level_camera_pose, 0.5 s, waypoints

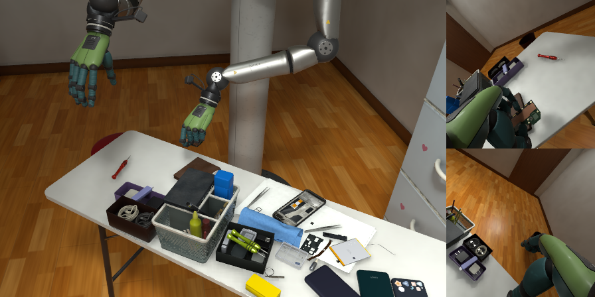R -297 474 891, 0 100 0, -29 0 -96, 96, tips 15 -12 123, 21 106 124, 4 106 125, -13 107 122, -28 104 102. L -88 748 1052, -2 100 -3, 58 4 82, 17, tips 17 -25 107, 17 -67 108, 6 -45 63, -10 -43 56, -22 -42 52. Camera 811, 1 59 81, 100 -1 0
R426619473500600500471500404096t500500500i500500500m500500500r500500500l500500500 L478687513498600497558504582017t500500500i500500500m500500500r500500500l500500500

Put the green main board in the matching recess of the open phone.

L504684497497600498567503574001t500498498i501505498m500501501
